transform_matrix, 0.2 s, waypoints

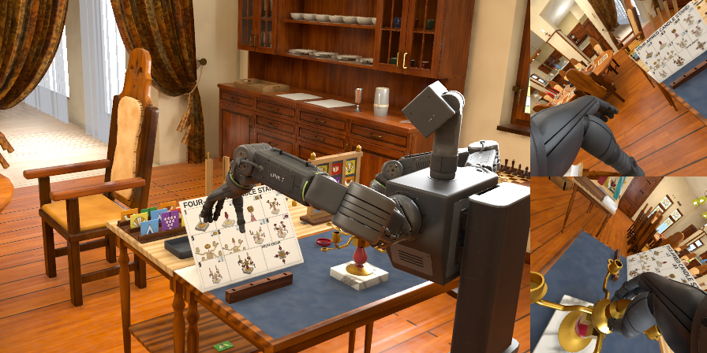R 442 -243 197, -1 -1 -100, 49 87 -1, 19, tips 10 23 104, 20 54 105, 5 55 105, -8 34 54, -18 33 49. L 341 454 404, 0 0 -100, -100 0 0, 81, tips 13 10 103, 18 -89 104, 3 -90 105, -11 -90 102, -24 -88 86. Base. Camera -657 1361 918, 67 -69 -28, -71 -70 3
right matrix: -0.872 0.489 -0.007 0.442 0.489 0.872 -0.006 -0.243 0.004 -0.008 -1.000 0.197; gripper: 0.019; thumb: 0.010 0.023 0.104; index: 0.020 0.054 0.105; middle: 0.005 0.055 0.105; ring: -0.008 0.034 0.054; little: -0.018 0.033 0.049
left matrix: 0.000 -1.000 -0.002 0.341 -1.000 0.000 -0.001 0.454 0.001 0.002 -1.000 0.404; gripper: 0.081; thumb: 0.013 0.010 0.103; index: 0.018 -0.089 0.104; middle: 0.003 -0.090 0.105; ring: -0.011 -0.090 0.102; little: -0.024 -0.088 0.086
base: 0.000 0.000 0.000

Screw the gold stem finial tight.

right matrix: -0.646 0.763 -0.001 0.441 0.763 0.646 -0.002 -0.241 0.000 -0.002 -1.000 0.198; gripper: 0.002; thumb: 0.017 0.052 0.092; index: 0.018 0.039 0.100; middle: 0.005 0.040 0.099; ring: -0.008 0.034 0.052; little: -0.017 0.033 0.047
